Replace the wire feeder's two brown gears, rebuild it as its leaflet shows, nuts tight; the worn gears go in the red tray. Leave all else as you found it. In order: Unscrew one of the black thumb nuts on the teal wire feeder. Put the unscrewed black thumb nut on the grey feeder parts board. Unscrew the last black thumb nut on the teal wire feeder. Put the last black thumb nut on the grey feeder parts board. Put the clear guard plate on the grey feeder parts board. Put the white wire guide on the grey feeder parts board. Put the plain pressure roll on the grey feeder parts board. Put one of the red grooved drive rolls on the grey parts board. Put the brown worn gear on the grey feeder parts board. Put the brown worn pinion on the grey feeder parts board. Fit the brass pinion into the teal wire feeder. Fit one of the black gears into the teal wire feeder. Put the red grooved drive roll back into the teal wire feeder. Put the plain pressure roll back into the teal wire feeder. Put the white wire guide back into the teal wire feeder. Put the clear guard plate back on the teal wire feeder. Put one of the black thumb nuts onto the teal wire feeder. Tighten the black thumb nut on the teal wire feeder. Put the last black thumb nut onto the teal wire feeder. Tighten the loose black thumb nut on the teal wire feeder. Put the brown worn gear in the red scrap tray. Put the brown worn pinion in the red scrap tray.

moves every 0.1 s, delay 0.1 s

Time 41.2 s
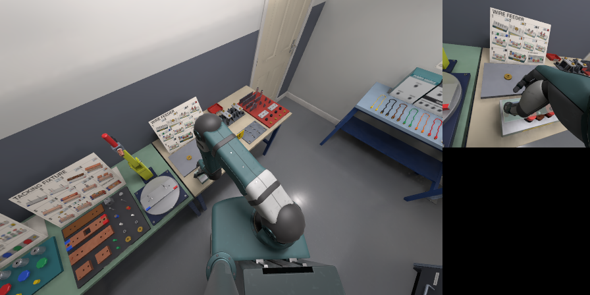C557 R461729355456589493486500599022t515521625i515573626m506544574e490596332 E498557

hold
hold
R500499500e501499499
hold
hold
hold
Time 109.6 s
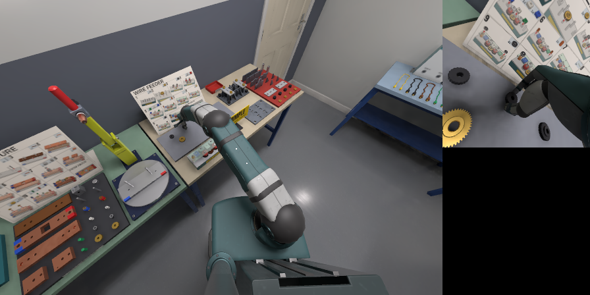C557 R437696422500600500446500584018t516523624i515567626m507545563e497597337 E498557

Rt500495500i500509499m500498507
Rt500499500i500505500m499499507
Rm499500506
hold
Rm500501503
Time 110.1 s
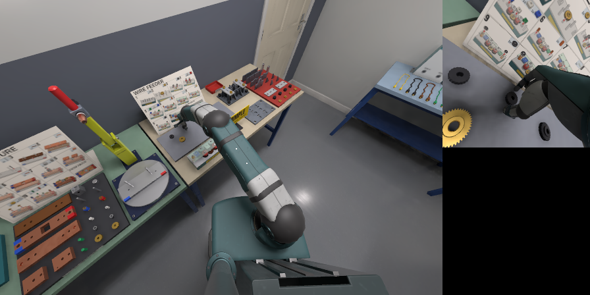C557 R437696422500600500446500584026t516518624i515576626m506543572e497597337 E498557

hold
hold
R500494500
R500488500
R500486500
R501488499
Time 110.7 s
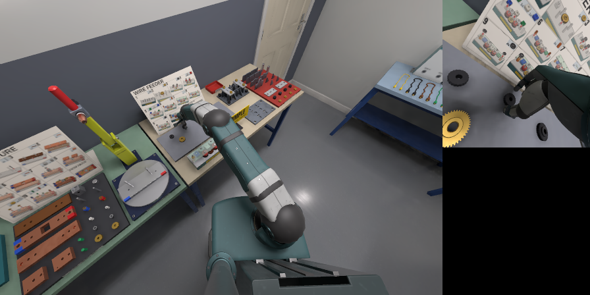C557 R437693422500600500446500584026t516518624i515576626m506544574e497594336 E498557

R500492500
hold
hold
hold
Rt499497501i500504501m500500505
Rt499488502i501514501m499505523
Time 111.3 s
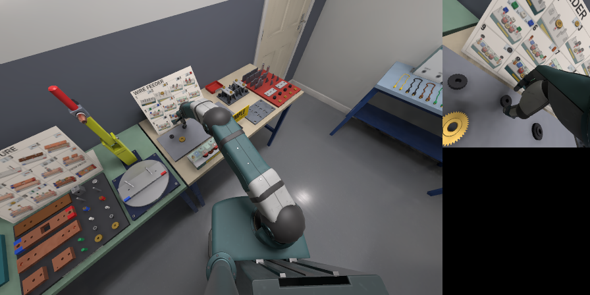C557 R437690422500600500446500584026t516518624i515576626m506544574e497593336 E498557

Rt500478501i503522500m498528544
Rt500475498i506521498m498551543
Rt500482497i505516497m499551525
Ri503508498m500536507
Rm500518500
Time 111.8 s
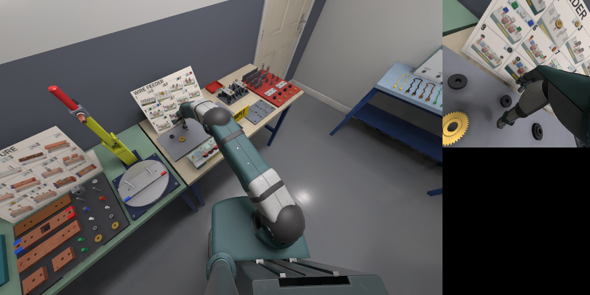C557 R437690422500600500446500584089t515492624i520602625m504589625e497593336 E498557

hold
R501499500
R501495500
R501488499
R503478496
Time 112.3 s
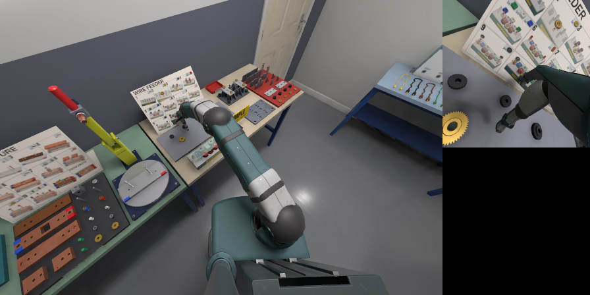C557 R437689422500600500446500584096t515488623i521606624m504606625e498592336 E498557

R507472492t501505501i500495501m500493500
R513473485500499499500t501511501i500488501m500487500
R519479479501497498500t500510501i500487501m500487500
R526487471502496497500i500496500m500495500
R531494465502496497500t500505500i500497500m500497500
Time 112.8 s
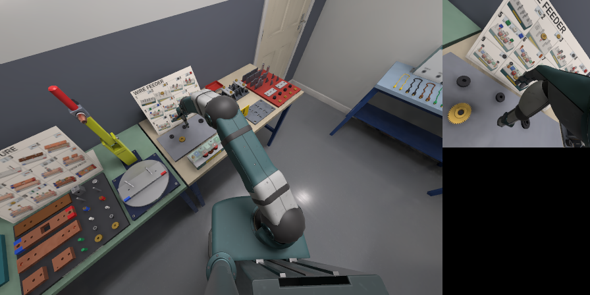C557 R442677416501600501444500583082t515498624i521594626m504595625e501577331 E498557

R534498462501496497500
R535500460501496496500m500498500
R534500460501496496500t500505500i500498500m500497500
R534500460502496497500t499500500i500500499m500499500
R535501460502497497500t500499500i500501500
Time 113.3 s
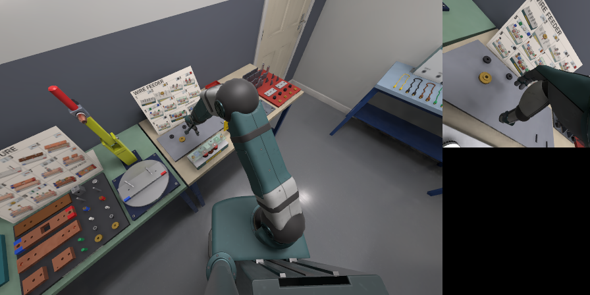C557 R460675395506600506438499579073t515503624i521591626m504591625e510558320 E498557

R534501461501497496500t500498500i500501500
R531502466501497496500
R526504472501497497500
R517506481
R509507490
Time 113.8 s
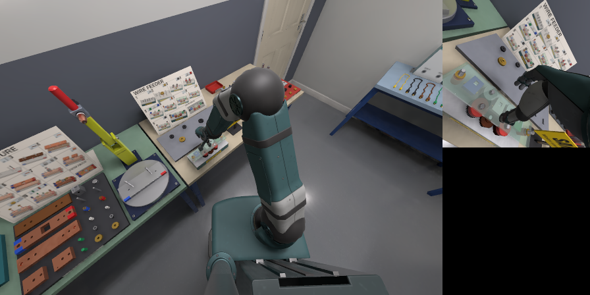C557 R478676375511599511433499574073t515503624i521592625m504591625e517548311 E498557

R504505496
hold
hold
R500500500500500500500t500503500i500498500m500499500
Rt500507500i500495500m500497500
Rt500503500i500498500m500499500
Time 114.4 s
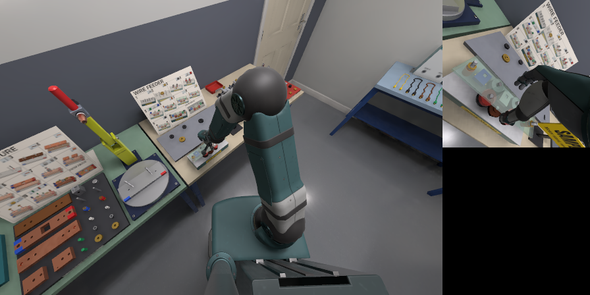C557 R480678373512599510433500575073t515503624i521591625m504591625e517548311 E498557

Rt500499500
hold
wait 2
R501502500
R501506500
R500510500
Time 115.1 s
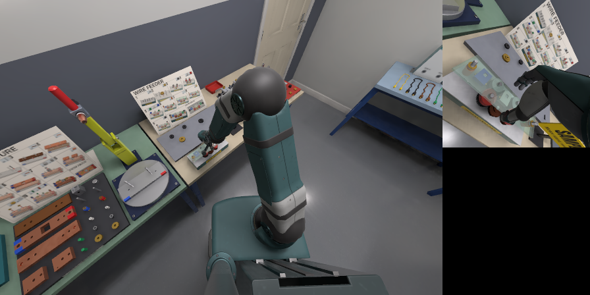C557 R480678373512599510433500575069t515505624i521589625m504590625e517548311 E498557

R500511500
R500509500
R500507500
hold
hold
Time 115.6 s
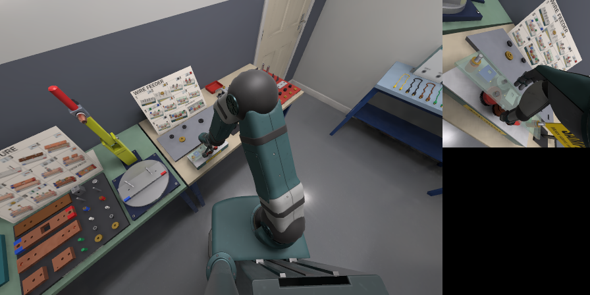C557 R480683373512599510433500575069t515505624i521589625m504590625e515551315 E498557

hold
Rt500505500i500495500m500495500
hold
Ri500495500m500495500
Rt500504500i500495500m500495500
Rt500504500i500495500m500495500
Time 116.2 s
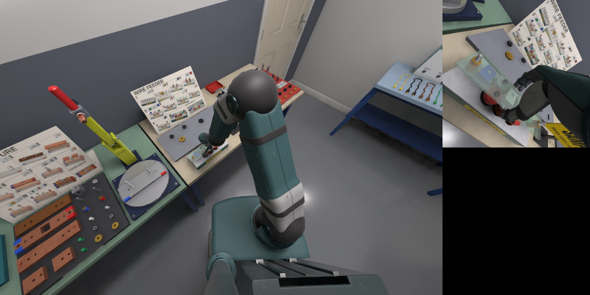C557 R480683373512599510433500575060t515509624i521584625m504584625e515551315 E498557

Rt500499500i500495500m500495500
Ri501500500m500495500
Rt500504500i500498500m500499500
Rt501514499i500494499m500499499
Rt501521498i499489499m500497499
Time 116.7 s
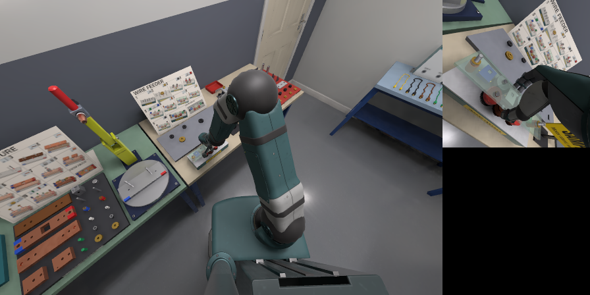C557 R480683373512599510433500575054t515510624i521580625m504580625e515551315 E498557

Ri500489499m500495499
Rt501520497i500487498m500493499
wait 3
R501498500
R501496500
R500495500
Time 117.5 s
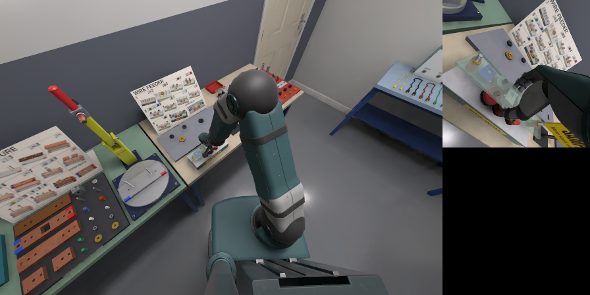C557 R480683373512599510433500575053t515512624i522579625m504580625e515551314 E498557

R500496500
R500497500
hold
hold
hold
R500498500
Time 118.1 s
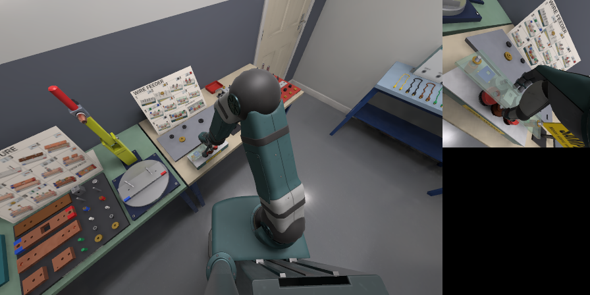C557 R480681373512599510433500575053t515512624i522579625m504580625e516550313 E498557

R500496500
R500494500
R500493500
R500492500
R500490500
